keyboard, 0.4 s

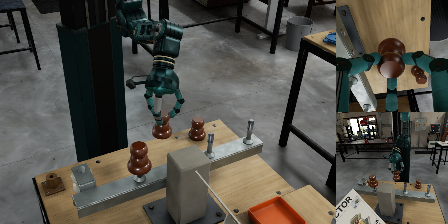R -8 667 959, 0 100 0, 23 0 97, 40, tips 0 -29 152, 23 14 151, -25 14 152. Base. Camera 878, 1 56 83, 100 -1 0

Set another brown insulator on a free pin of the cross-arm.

> d72 r58 s45 q19 x15
